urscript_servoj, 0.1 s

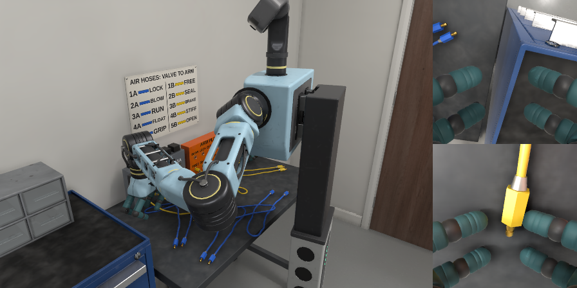R joints 5 69 -36 77 73 -56 7, 353 -515 813, 1 -1 -100, 99 -12 1, 25, tips 19 -21 109, 19 21 109, -19 21 109, -19 -21 109. L joints -39 64 33 135 69 -97 -62, 303 370 1030, 0 0 -100, 0 100 0, 34, tips 19 25 110, 19 -25 109, -19 -25 109, -19 25 110. Torso joints 832. Base. Camera -229 940 1549, 43 -82 -37, -89 -46 -2
servoj([0.0793, 1.2014, -0.6296, 1.3433, 1.2655, -0.9783, 0.1226]) # right
rq_move(197) # right
set_thumb([0.019, -0.021, 0.109]) # right
set_index([0.019, 0.021, 0.109]) # right
set_middle([-0.019, 0.021, 0.109]) # right
set_ring([-0.019, -0.021, 0.109]) # right
servoj([-0.6882, 1.1184, 0.5701, 2.3533, 1.2060, -1.6936, -1.0804]) # left
rq_move(177) # left
set_thumb([0.019, 0.025, 0.110]) # left
set_index([0.019, -0.025, 0.109]) # left
set_middle([-0.019, -0.025, 0.109]) # left
set_ring([-0.019, 0.025, 0.110]) # left
set_torso([0.832])
set_base([0.000, 0.000, 0.0000])

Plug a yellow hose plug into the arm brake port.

servoj([0.0260, 1.2389, -0.6273, 1.3862, 1.2870, -0.9435, 0.1419]) # right
rq_move(196) # right
servoj([-0.6868, 1.1204, 0.5688, 2.3530, 1.2067, -1.6934, -1.0788]) # left
rq_move(176) # left
set_thumb([0.019, 0.026, 0.110]) # left
set_middle([-0.019, -0.026, 0.110]) # left
set_ring([-0.019, 0.026, 0.110]) # left
set_base([0.000, 0.000, -0.0003])
